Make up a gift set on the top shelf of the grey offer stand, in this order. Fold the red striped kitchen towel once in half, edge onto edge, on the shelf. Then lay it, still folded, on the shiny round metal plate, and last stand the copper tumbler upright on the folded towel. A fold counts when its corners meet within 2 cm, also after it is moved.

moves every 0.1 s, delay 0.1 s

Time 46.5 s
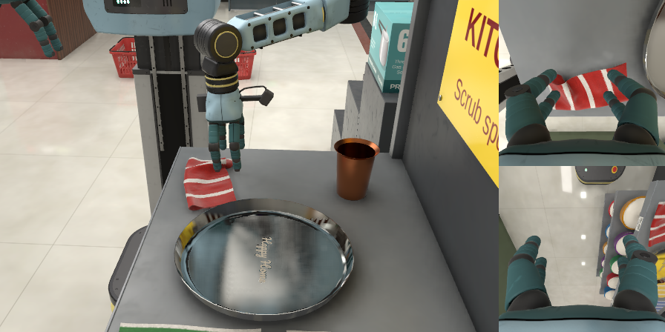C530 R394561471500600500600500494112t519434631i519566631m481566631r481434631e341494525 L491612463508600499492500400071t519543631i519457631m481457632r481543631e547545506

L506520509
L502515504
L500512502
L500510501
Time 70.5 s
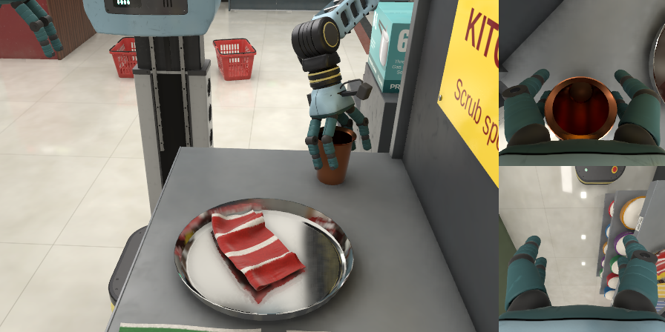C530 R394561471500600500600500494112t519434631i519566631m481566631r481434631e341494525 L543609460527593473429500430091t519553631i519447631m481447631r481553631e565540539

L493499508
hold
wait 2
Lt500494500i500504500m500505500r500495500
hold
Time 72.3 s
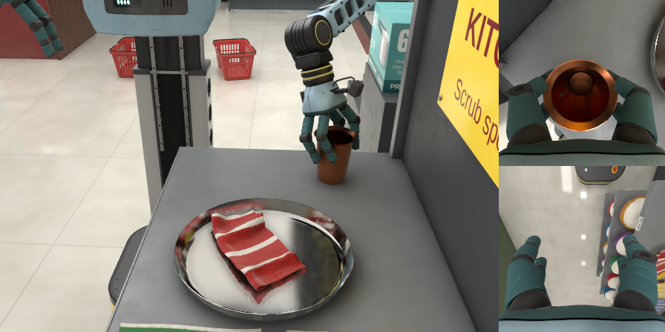C530 R394561471500600500600500494112t519434631i519566631m481566631r481434631e341494525 L541609462526593474429500430054t519533631i519462631m481462631r481537631e566540540

Li500505500
Lt500497500i500503500m500504500r500496500
Lt500492499i500509499m500511500r500489499
Lt500488498i500515497m500517498r500482497
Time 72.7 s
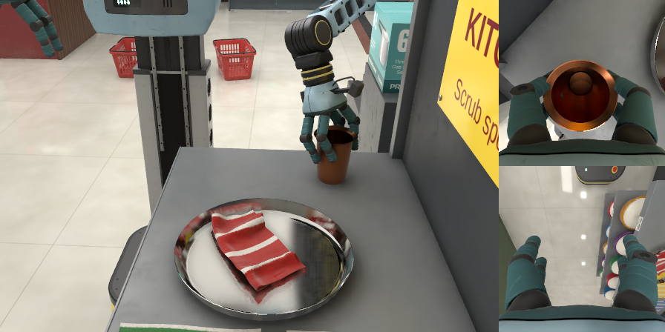C530 R394561471500600500600500494112t519434631i519566631m481566631r481434631e341494525 L541609462526593474429500430051t519532631i519466631m481462631r481536631e566540540

Lt500489498i500516497m500519498r500482497
Lm500519497
hold
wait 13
L499497500
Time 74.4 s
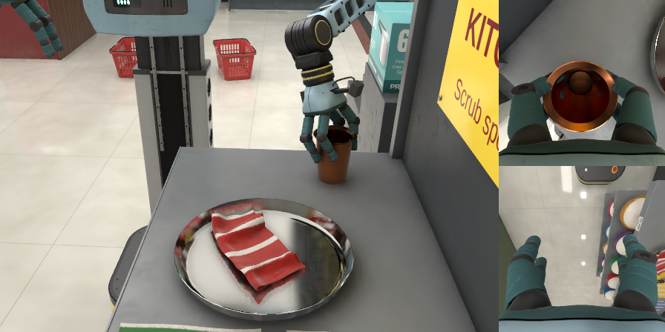C530 R394561471500600500600500494112t519434631i519566631m481566631r481434631e341494525 L541609462526593474429500430046t519530631i519468631m481463631r481535631e566540540

L498487499
L497475498
L496467497
L496465497
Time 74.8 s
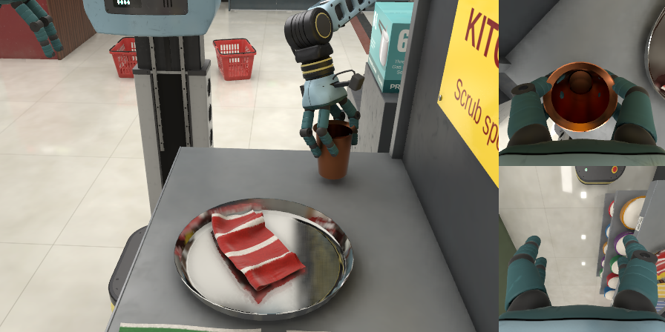C530 R394561471500600500600500494112t519434631i519566631m481566631r481434631e341494525 L541604461526593473429500430045t519530631i519469631m481463631r481535631e566539540

L497475498
L498486500
hold
hold
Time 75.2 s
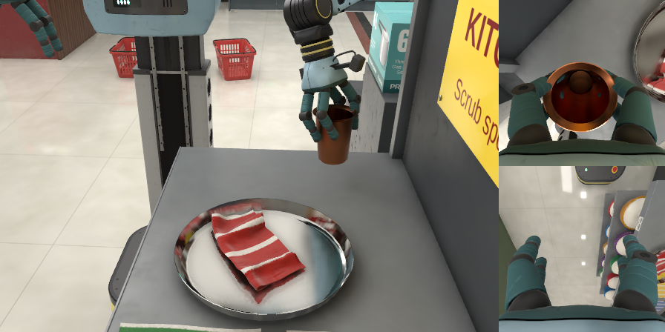C530 R394561471500600500600500494112t519434631i519566631m481566631r481434631e341494525 L540597460526593473429500430045t519530631i519469631m481463631r481535631e566538540

hold
L488499483
Re501500499 L476499466e487495456
L467499452
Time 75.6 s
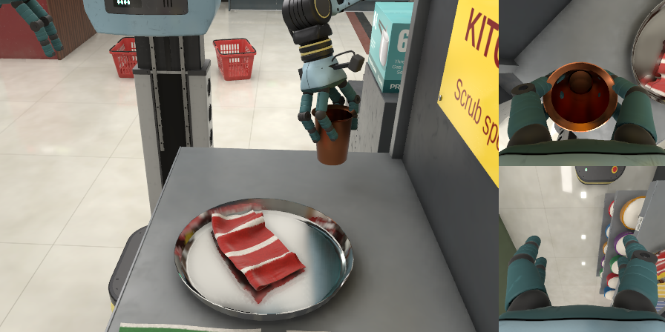C530 R394561471500600500600500494112t519434631i519566631m481566631r481434631e341494525 L538597458526593473429500430045t519530631i519469631m481463631r481535631e565538538

L464497448
L463497448
L463497449
L463498449
